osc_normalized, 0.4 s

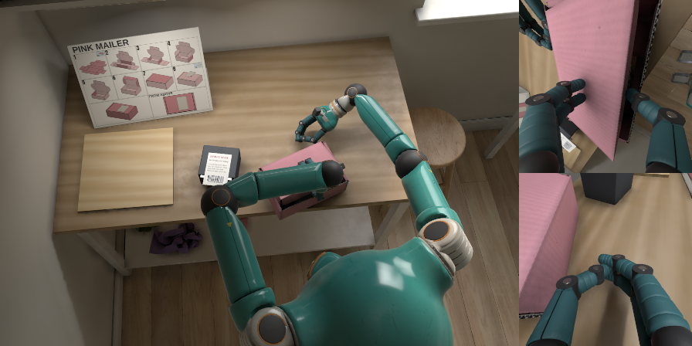R 622 -164 831, 1 82 -57, 100 -2 0, 0, tips 0 2 141, 12 -2 143, -12 -1 143. L 443 -95 904, 38 -1 -92, -92 3 -38, 56, tips 0 37 145, 12 -36 147, -12 -37 147. Base. Camera -83 288 2286, 40 -17 -90, -44 -90 -3

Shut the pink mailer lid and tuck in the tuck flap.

[0.000, 0.000, 0.000, 0.000, 0.000, 0.000, 1.00, 0.000, 0.000, 0.000, 0.000, 0.000, 0.000, 0.000, 0.000, 0.000, -0.029, -0.001, -0.012, 0.013, 0.307, 0.000, -0.08, 0.000, 0.044, 0.007, 0.000, -0.047, -0.001, 0.000, -0.042, -0.001, 0.000, 0.000, 0.000]
